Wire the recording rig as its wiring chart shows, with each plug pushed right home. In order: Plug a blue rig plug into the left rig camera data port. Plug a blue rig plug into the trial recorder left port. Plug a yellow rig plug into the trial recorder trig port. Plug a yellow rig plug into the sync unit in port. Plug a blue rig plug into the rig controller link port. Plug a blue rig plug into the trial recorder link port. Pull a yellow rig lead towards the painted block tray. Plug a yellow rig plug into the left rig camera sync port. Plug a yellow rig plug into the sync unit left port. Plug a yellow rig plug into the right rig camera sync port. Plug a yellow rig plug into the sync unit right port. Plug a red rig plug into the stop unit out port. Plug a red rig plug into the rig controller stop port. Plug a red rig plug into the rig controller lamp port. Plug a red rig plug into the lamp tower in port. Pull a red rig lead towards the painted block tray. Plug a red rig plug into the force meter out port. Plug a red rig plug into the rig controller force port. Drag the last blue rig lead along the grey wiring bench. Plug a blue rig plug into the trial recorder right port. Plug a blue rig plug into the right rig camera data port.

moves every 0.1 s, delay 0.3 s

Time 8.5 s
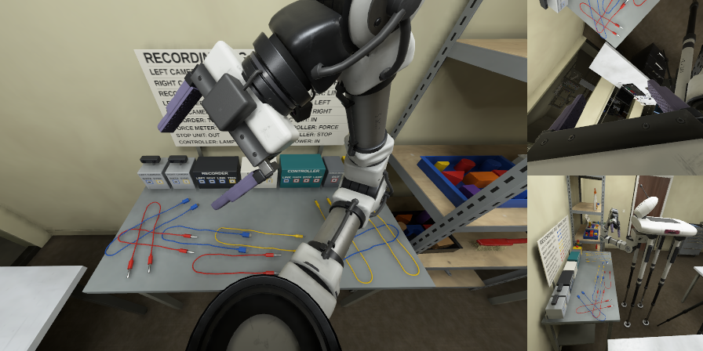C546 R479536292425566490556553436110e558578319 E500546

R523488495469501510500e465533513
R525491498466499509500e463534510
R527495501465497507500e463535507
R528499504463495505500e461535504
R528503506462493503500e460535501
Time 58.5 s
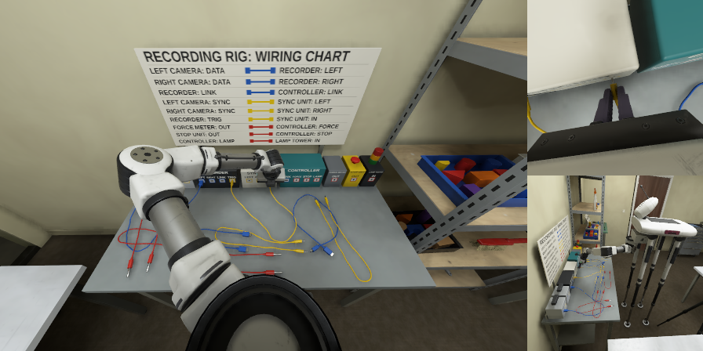C546 R509652386500593537600500500010e443561316 E500546

R501501507
R501501504
R501501501
hold
R501500501
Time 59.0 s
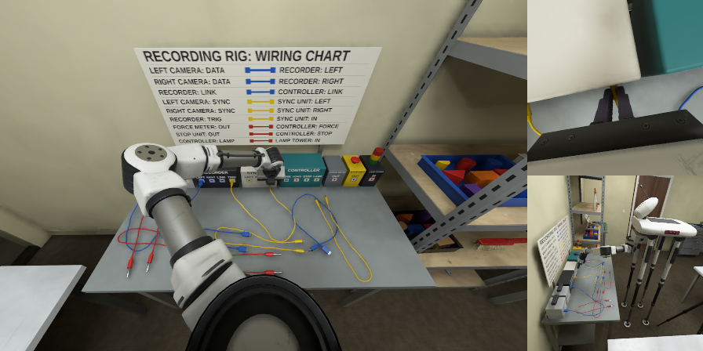C546 R509652388500593536600500500010e444560317 E500546

hold
hold
hold
R501500501501501500522
hold
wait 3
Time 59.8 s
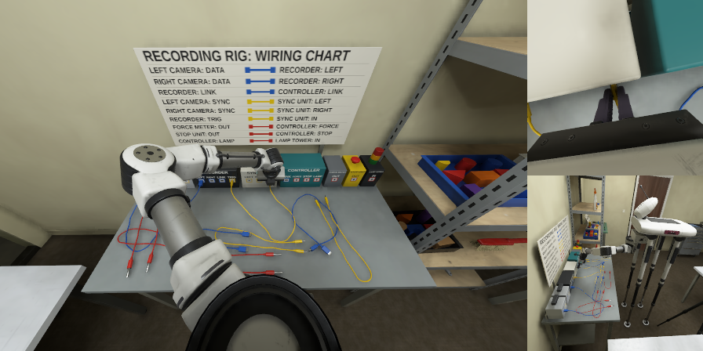C546 R509652388500593538600500500010e444560316 E500546

hold
R501494497
R502484493500501500500
R505476487500506500500
R510476480500515500500e492481487
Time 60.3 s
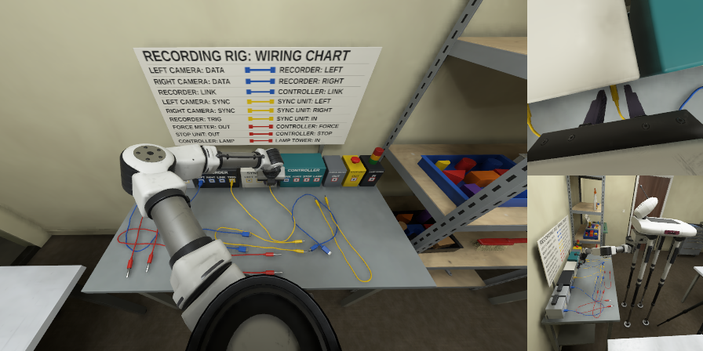C546 R509652388500592538600500500032e443560316 E500546

R515480476500523500500e491483486
R518486475500529500500e490489486
R520492474500531500500e490496488
R521495473500532500500e491499490
R521497471500532500500e493500492
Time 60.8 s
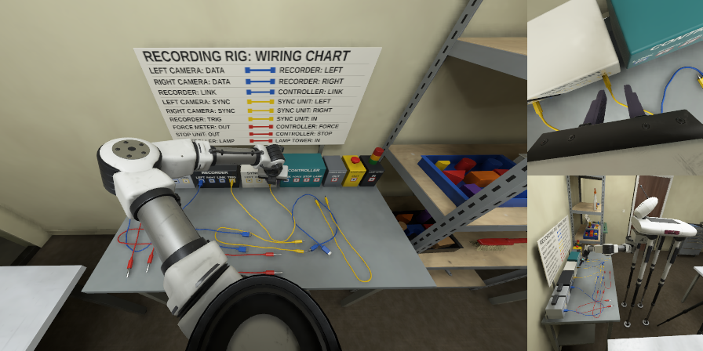C546 R513642380507592538598500481032e440553311 E500546

R523498470500531500500e493503494
R524500468500531500500e495505497
R525501466500531500500e498507500
R526502465500531500500e500508503
R526503464499531499500e501510505
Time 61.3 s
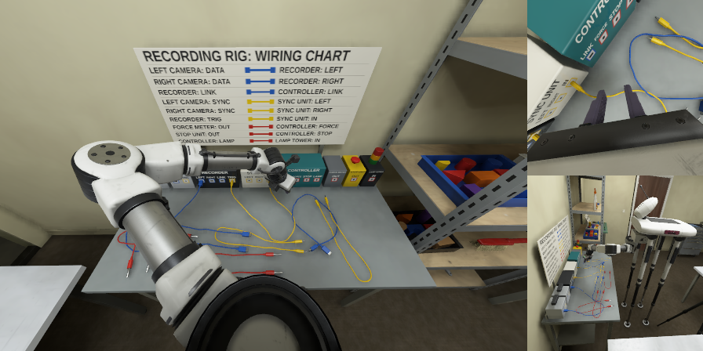C546 R524639366526592529573500432032e436552306 E500546

R526504464499531499500
R525505465500531500500
R524505465500531500500
R524506465500531500500e512512515
R522507467500531500500e513512516
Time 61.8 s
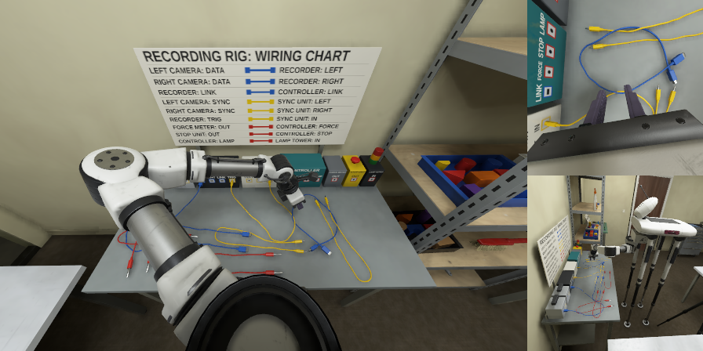C546 R537640348538592510527500404032e436557308 E500546

R521508468500531500500e517513518
R520509470499531499500e519516519
R518510473499531500500
R515510476500529500500
R513510478500525500500
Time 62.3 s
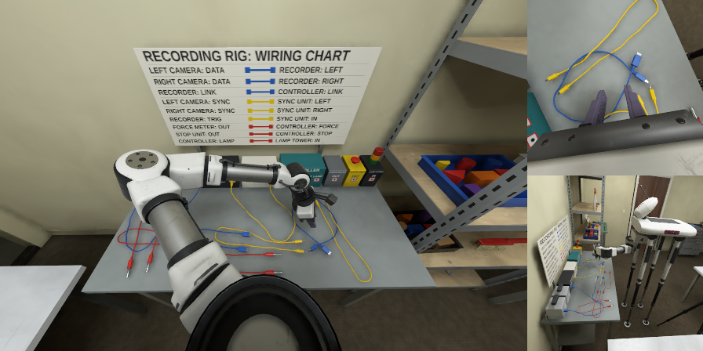C546 R549643331538592489472500404032e442563315 E500546

R511511481500520499500
R510514484499516500500e517511512
R508514488500510500500e514508509
R505513493e509507507
R502509496500501500500e503505502
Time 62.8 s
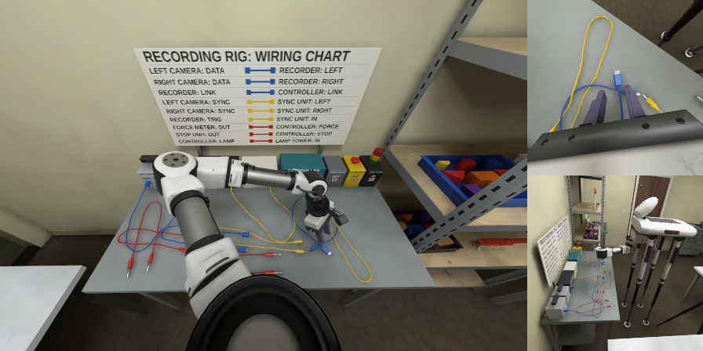C546 R556648318530591472431500427032e452572324 E500546

R501505499e501502501
Re500500501
hold
hold
hold
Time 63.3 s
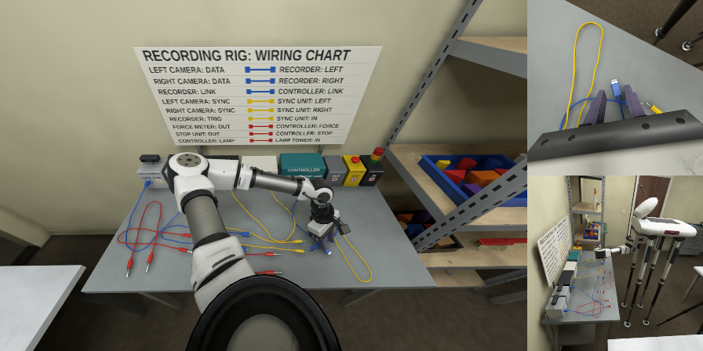C546 R559653315527591469425500434032e456574327 E500546

hold
hold
hold
R501507499506499498493
R502513499512498496500
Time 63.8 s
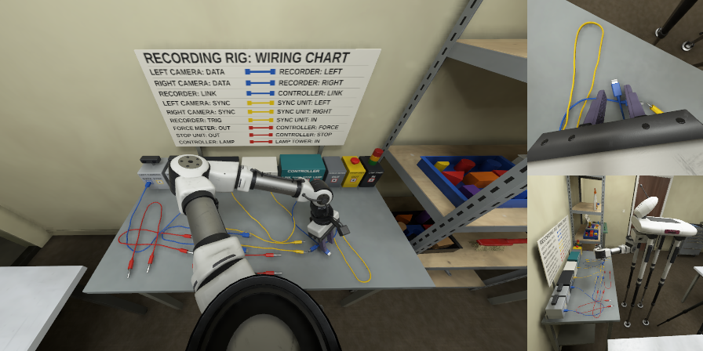C546 R559655315527591469425500434032e456576327 E500546

R502516498512498496500
R502516500509498497500
R502515500505499498500
R501512501
R500507501
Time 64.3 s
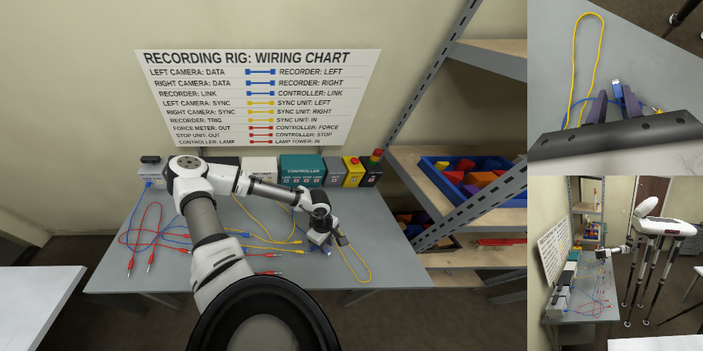C546 R559660314531593482427512433025e455576326 E500546

hold
hold
R500500500
hold
hold
R500500500500500500474
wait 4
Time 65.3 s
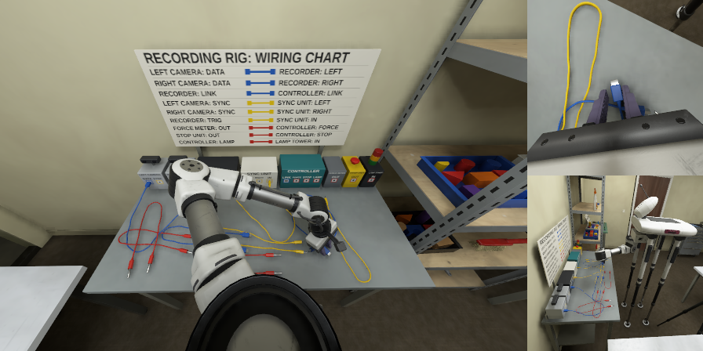C546 R560664315533593485427515433025e455579326 E500546

hold
R500495501e502492501
R499486502e499487500
R497477506500495500500
R495471512499488500500
